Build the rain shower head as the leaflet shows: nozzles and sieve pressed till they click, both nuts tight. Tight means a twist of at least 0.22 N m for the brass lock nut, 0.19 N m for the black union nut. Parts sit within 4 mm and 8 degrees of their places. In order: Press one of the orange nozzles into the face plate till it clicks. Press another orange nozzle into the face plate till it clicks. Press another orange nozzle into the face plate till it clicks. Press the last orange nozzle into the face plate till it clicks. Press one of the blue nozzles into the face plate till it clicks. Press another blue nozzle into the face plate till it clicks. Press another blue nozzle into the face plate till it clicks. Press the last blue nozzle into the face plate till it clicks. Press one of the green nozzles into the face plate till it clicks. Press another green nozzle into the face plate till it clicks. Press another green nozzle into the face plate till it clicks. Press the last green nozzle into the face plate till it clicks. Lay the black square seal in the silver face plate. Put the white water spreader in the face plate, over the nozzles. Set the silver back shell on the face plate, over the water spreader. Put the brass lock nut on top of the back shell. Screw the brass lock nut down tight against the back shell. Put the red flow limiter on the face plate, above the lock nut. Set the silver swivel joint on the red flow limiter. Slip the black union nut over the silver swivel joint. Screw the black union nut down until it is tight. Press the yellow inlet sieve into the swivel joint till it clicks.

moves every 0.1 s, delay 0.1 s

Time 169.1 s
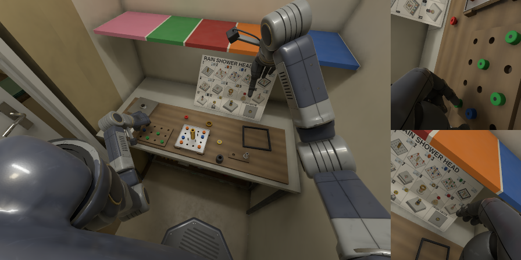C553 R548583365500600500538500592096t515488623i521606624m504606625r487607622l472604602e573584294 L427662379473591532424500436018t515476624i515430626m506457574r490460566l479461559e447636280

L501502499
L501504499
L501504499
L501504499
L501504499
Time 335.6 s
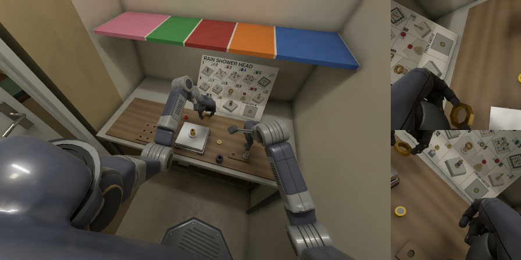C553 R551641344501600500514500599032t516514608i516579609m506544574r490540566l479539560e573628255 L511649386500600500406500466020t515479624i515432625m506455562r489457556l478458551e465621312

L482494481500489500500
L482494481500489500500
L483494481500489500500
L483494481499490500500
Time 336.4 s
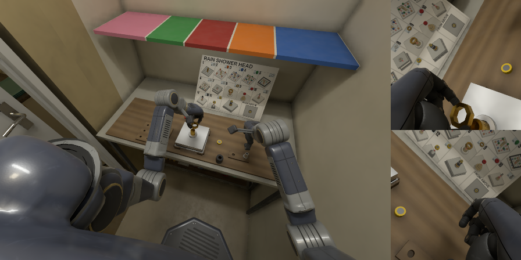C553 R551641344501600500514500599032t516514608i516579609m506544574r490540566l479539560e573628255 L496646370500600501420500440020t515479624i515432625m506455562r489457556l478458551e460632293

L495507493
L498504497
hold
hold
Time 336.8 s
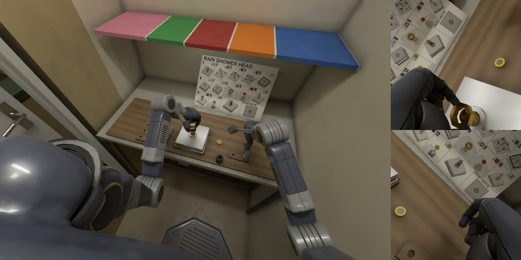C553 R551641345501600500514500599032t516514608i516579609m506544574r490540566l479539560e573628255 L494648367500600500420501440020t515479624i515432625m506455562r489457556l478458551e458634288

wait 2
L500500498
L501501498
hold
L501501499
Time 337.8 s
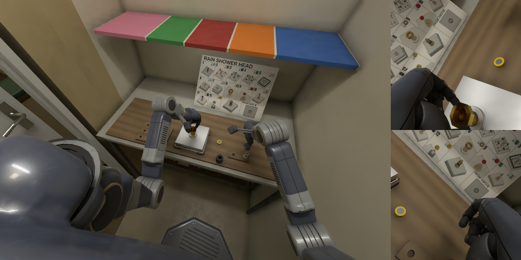C553 R551641344501600500514500599032t516514608i516579609m506544574r490540566l479539560e573628255 L494649367500600500421500439020t515479624i515432625m506455562r489457556l478458551e458634288

L500501499
L500501499
L500501499
L500501498
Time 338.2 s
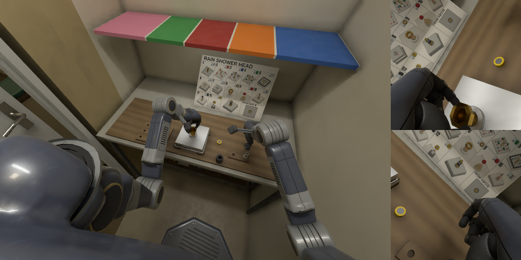C553 R551641344501600500514500599032t516514608i516579609m506544574r490540566l479539560e573628255 L494650367500600500421500439020t515479624i515432625m506455562r489457556l478458551e458634287

L500501498t500490498
L500501499
L500502500
hold
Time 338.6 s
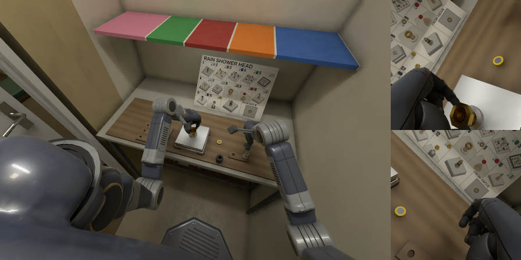C553 R551641344501600500514500599032t516514608i516579609m506544574r490540566l479539560e573628255 L494651367500600500421500439020t515479624i515432625m506455562r489457556l478458551e458634287

L499501499
L499502498
L500502498
L500502499
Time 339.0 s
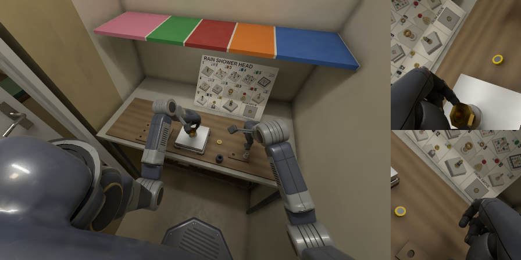C553 R551641344501600500514500599032t516514608i516579609m506544574r490540566l479539560e573628255 L494652367500600500421500439020t515479624i515432625m506455562r489457556l478458551e458635286

L500502499
L500502498
L500502498
L500501499
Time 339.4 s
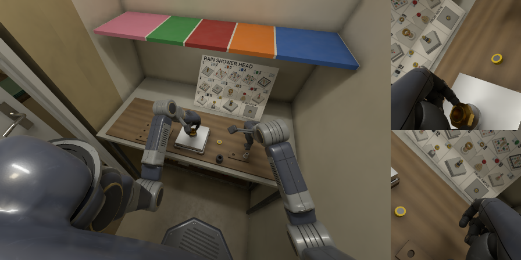C553 R551641344501600500514500599032t516514608i516579609m506544574r490540566l479539560e573628255 L494653367500600500421500439020t515478624i515432625m506455562r489457556l478458551e458635286

L500501499
L500501499
L500502499
hold
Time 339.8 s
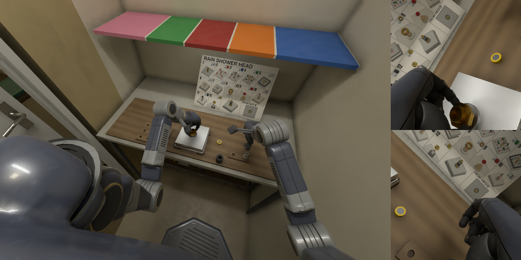C553 R551641344501600500514500599032t516514608i516579609m506544574r490540566l479539560e573628255 L494654367500600500421500439020t515478624i515432625m506455562r489457556l478458551e458635285

L500500499
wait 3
L499500499
L499501499
hold
L500502499
L500503499
L500499499
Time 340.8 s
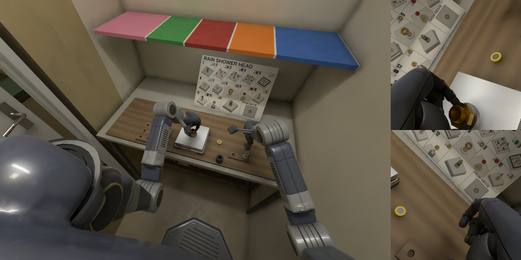C553 R552637341501600500514500599032t516514608i516579609m506544574r490540566l479539560e573624252 L495652364500600500421501439020t515478624i515432625m506455562r489457556l478458551e458632282

hold
hold
hold
hold
hold
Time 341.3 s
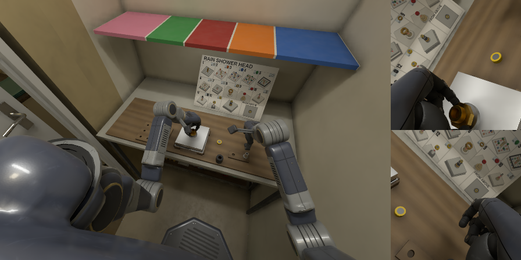C553 R551641344501600500514500599032t516514608i516579609m506544574r490540566l479539560e573628255 L494655367500600500421500439020t515479624i515432625m506455563r489457556l478458551e458635285

Lt501493499i501507499m500500501r500500501l500500501
Lt500502500i500497500m500500502r500501502
Lt500505500i500495500m500500503l500501502
Lr500501502
Lm500500502r500500502l501501502
Lm500501502r500500502
Ll501500502
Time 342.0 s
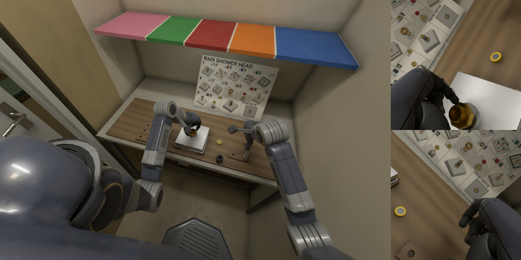C553 R551641344501600500514500599032t516514608i516579609m506544574r490540566l479539560e573628255 L494655367500600500421500439027t514483624i515427625m506455566r490459559l478459554e458635285

Lt500496500i500504500r500500501
Lt501491499i501509499m500500501r500500501
Lt501487498i501513498
Lt498488498i502512498r500500501
Lm500500501
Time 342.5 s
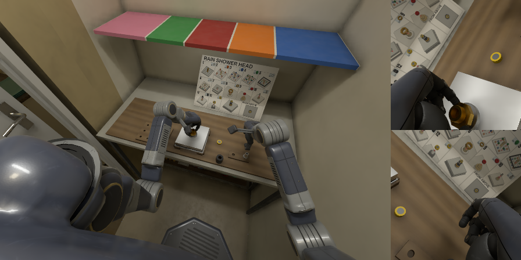C553 R551641344501600500514500599032t516514608i516579609m506544574r490540566l479539560e573628255 L494655367500600500421500439020t515479624i515432625m507456568r490459561l479459555e458635285

Lt496489498i503511497
Lt495488498i504511497l500500501
Lt495487498i506512497
Lt495486498i506513497
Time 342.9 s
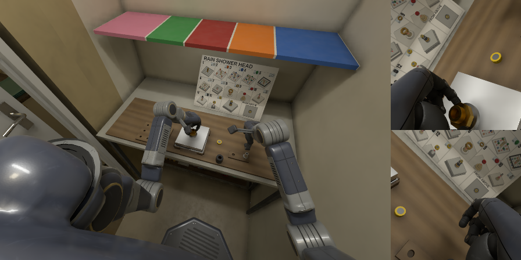C553 R551641344501600500514500599032t516514608i516579609m506544574r490540566l479539560e573628255 L494655367500600500421500439019t511478624i518433625m507456568r490459562l479459556e458635285

Lt496485499i505513497
Lt497485499i502514497
Lt499486499i500513497m500500501
Lt496497500i503503500
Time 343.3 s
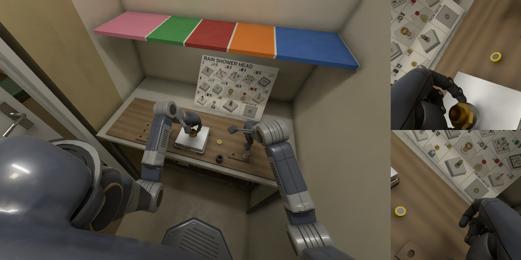C553 R551641344501600500514500599032t516514608i516579609m506544574r490540566l479539560e573628255 L494655367500600500421500439013t502474624i529436625m506456568r490459562l478459556e458635285

Lt496500500i504500500
Lt496502500i504498500
Lt500504500i500496500
Lt506507500i493493500r500500501
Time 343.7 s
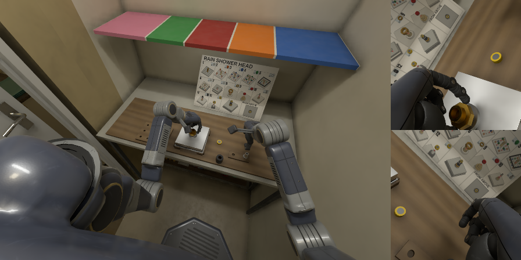C553 R551641345501600500514500599032t516514608i516579609m506544574r490540566l479539560e573628255 L494655367500600500421500439011t496473624i534437626m506456569r490459562l478459556e458635285

Lt514509500i486492500
Lt516507500i484494500
Lt512502500i489499500
Lt507495499i495506499
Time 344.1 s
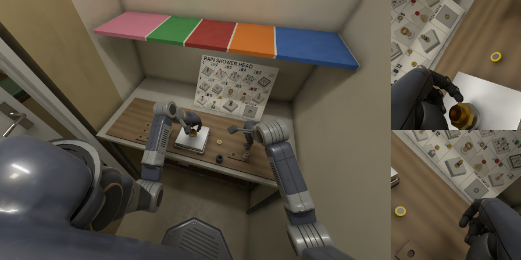C553 R551641344501600500514500599032t516514608i516579609m506544574r490540566l479539560e573628255 L494655367500600500421500439024t508481624i521429626m506456569r490459563l478459556e458635285

Lt503489498i499511498
Lt501487498i500512498
Lt498489498i501511498
Lt497489499i503511498
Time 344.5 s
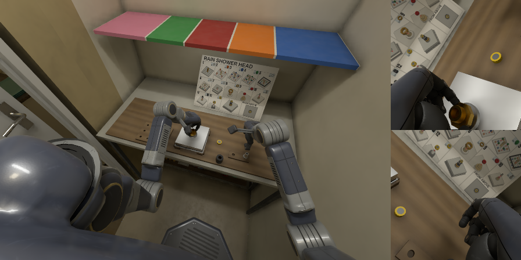C553 R551641344501600500514500599032t516514608i516579609m506544574r490540566l479539560e573628255 L494655367500600500421500439019t514478624i515432625m507456569r490459563l478459556e458635285

Lt496489498i504511497
Lt495488498i505512497
Lt495487498i506512497
Lt495486498i505513497
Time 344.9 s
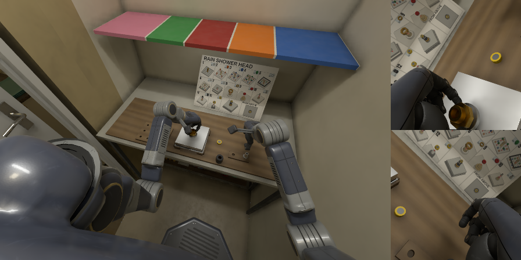C553 R551641345501600500514500599032t516514608i516579609m506544574r490540566l479539560e573628255 L494655367500600500421500439018t509478624i520433626m507456569r490459563l478459556e458635285

Lt496485499i504514497
Lt498485499
Li499513497
Lt496499500i503501500
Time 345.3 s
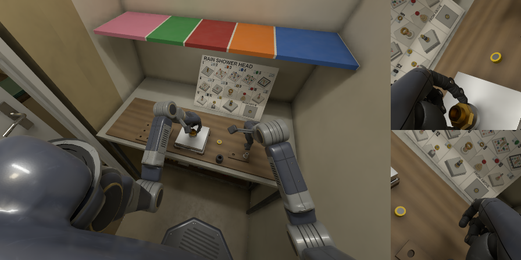C553 R551641345501600500514500599032t516514608i516579609m506544574r490540566l479539560e573628255 L494655367500600500421500439011t500473624i530437625m507456569r490459563l478459556e458635285

Lt495502500i504499500
Lt497503500i503497500
L499500499t503506500i497494500
Lt511508500i489492500
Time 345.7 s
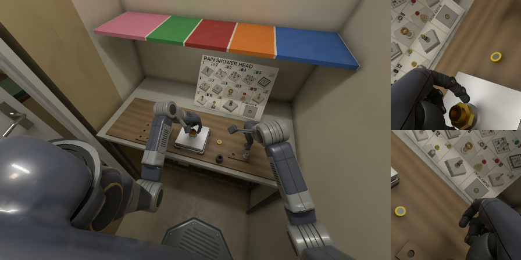C553 R551641344501600500514500599032t516514608i516579609m506544574r490540566l479539560e573628255 L494655367500600500421500439013t495474624i533436626m507456569r490459563l478459556e458635285

Lt516508500i484493500
Lt515504500i487497500
Lt509498499i493503499
Lt504491499i498509499
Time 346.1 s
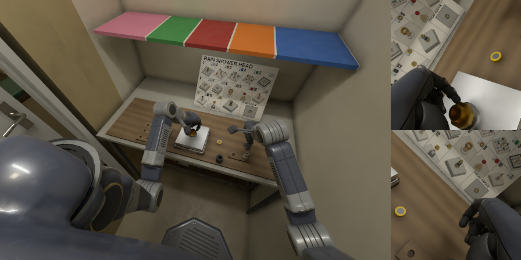C553 R551641344501600500514500599032t516514608i516579609m506544574r490540566l479539560e573628255 L494655367500600500421500439025t511482624i518428626m507456569r490459563l478459556e458635285

Lt502488498i500513498
Lt499489498i501512498
Lt498490498i502511497
Lt497489498i504511497
Lt496489498i505512497
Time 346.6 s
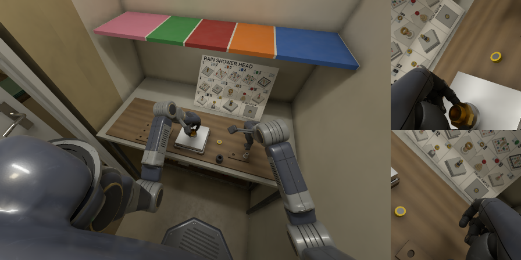C553 R551641344501600500514500599032t516514608i516579609m506544574r490540566l479539560e573628255 L494655367500600500421500439019t514478624i516432626m507456569r490459563l478459556e458635285

Lt495487498i505512497
Lt495486499i505513497
Lt496486499i504514497
Lt497486499i502514497
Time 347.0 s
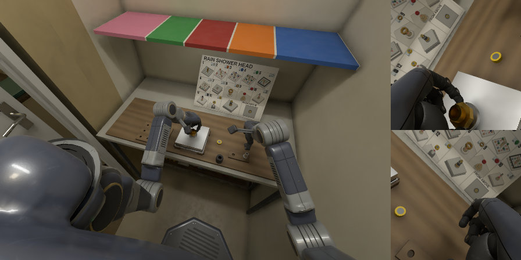C553 R551641344501600500514500599032t516514608i516579609m506544574r490540566l479539560e573628255 L494655367500600500421500439016t506476624i524433626m507456569r490459563l478459556e458635285

Lt499486499i500514497
Lt496498500i503503500
Lt495502500i503500500
Lt496503500i503498500
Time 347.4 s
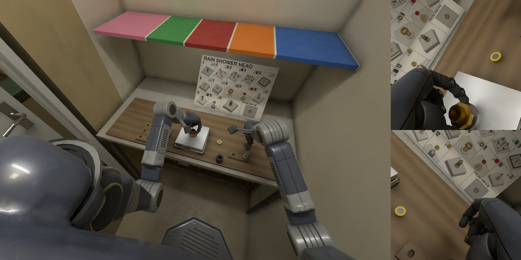C553 R551641345501600500514500599032t516514608i516579609m506544574r490540566l479539560e573628255 L494655367500600500421500439009t498471624i532438626m507456569r490459563l478459556e458635285

Lt501505500i499496500
Lt508508500i492493500
Lt515508500i485492500
Lt516507500i484494500
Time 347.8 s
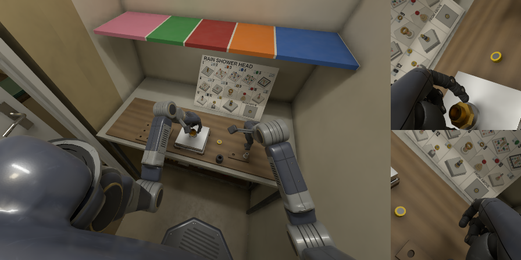C553 R551641344501600500514500599032t516514608i516579609m506544574r490540566l479539560e573628255 L494655367500600500421500439015t497475624i533435626m507456569r490459563l478459556e458635285

Lt511501499i490500499
Lt505494499i496507499
Lt502488498i500512498
Lt499488498i501513498
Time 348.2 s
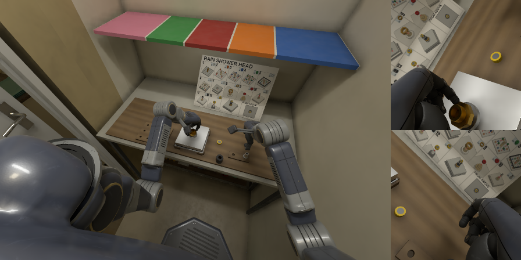C553 R551641344501600500514500599032t516514608i516579609m506544574r490540566l479539560e573628255 L494655367500600500421500439022t514480624i516430625m507456569r490459563l478459556e458635285

Li502511498
Lt497489499i503511498
Lt496489498i504512497
Lt495488498i505512497
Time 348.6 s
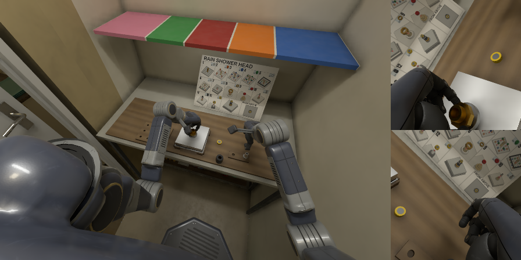C553 R551641344501600500514500599032t516514608i516579609m506544574r490540566l479539560e573628255 L494655367500600500421500439019t512478624i517432626m507456569r490459563l478459556e458635285

Lt495487498i505513497
Lt496486499i505514497
Lt497486499i504514497
Lt498486499i501514497
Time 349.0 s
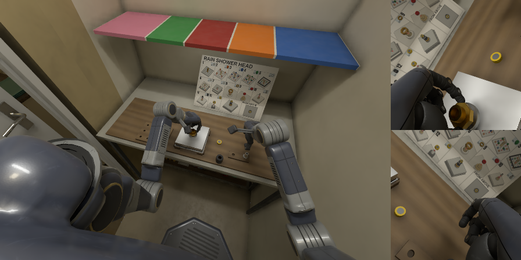C553 R551641344501600500514500599032t516514608i516579609m506544574r490540566l479539560e573628255 L494655367500600500421500439014t503475624i527435626m507456569r490459563l478459556e458635285

Lt496497500i503504500
Lt496500500i503501500
Lt496503500i504499499
Lt498504500i501497499
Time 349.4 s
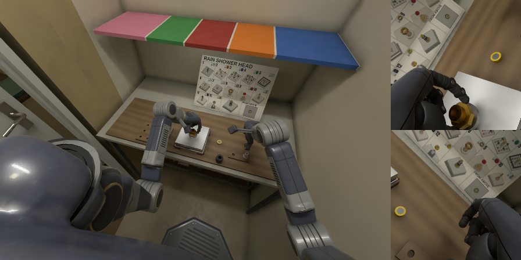C553 R551641345501600500514500599032t516514608i516579609m506544574r490540566l479539560e573628255 L494655367500600500421500439011t497472624i533437626m507456569r490459563l478459556e458635285

Lt505507500i495494500
Lt513508500i488492500
Lt517507500i484493500
Lt513503500i487498500
